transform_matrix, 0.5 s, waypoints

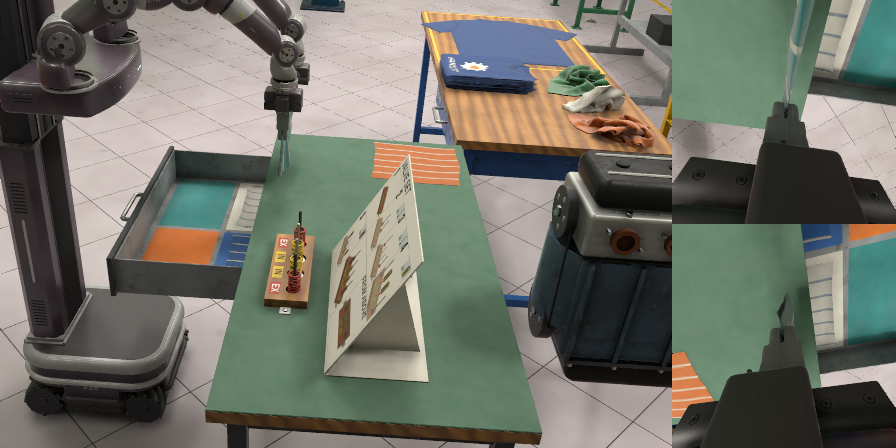R 560 -57 966, 0 -1 -100, -100 2 0, 2. L 562 152 966, 0 -1 -100, -100 2 0, 2. Base. Camera 731 -1809 1732, -1 86 -51, 100 4 6
right matrix: -0.020 -1.000 0.004 0.560 -1.000 0.020 -0.010 -0.057 0.010 -0.004 -1.000 0.966; gripper: 0.002
left matrix: -0.023 -1.000 0.001 0.562 -1.000 0.023 -0.009 0.152 0.009 -0.001 -1.000 0.966; gripper: 0.002
base: 0.000 0.000 0.000

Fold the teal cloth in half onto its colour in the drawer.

right matrix: -0.026 -1.000 -0.003 0.562 -1.000 0.026 0.003 -0.060 -0.003 0.003 -1.000 0.965; gripper: 0.000
left matrix: -0.023 -1.000 -0.001 0.564 -1.000 0.023 0.002 0.149 -0.002 0.001 -1.000 0.965; gripper: 0.001
